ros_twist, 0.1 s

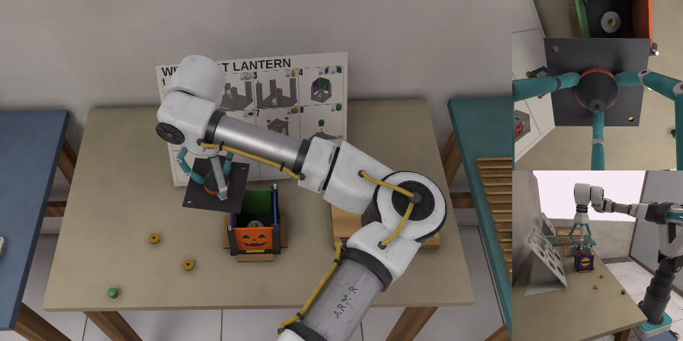R 565 -144 167, 1 1 -100, -78 62 -1, 46, tips 0 -30 198, 25 15 198, -25 15 198. Base. Camera 8 -271 1048, 55 4 -83, 1 -100 -4

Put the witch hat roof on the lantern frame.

twist: {linear: {x: -0.093, y: -0.185, z: 0.014}, angular: {x: 0.00, y: 0.00, z: 0.36}}
gripper: {position: 0.030}
thumb: {thumb_x: 0.000, thumb_y: 0.000, thumb_z: 0.000}
index: {index_x: 0.000, index_y: 0.000, index_z: 0.000}
middle: {middle_x: 0.000, middle_y: 0.000, middle_z: 0.000}
cmd_vel: {linear: {x: 0.000, y: 0.000}, angular: {z: 0.00}}
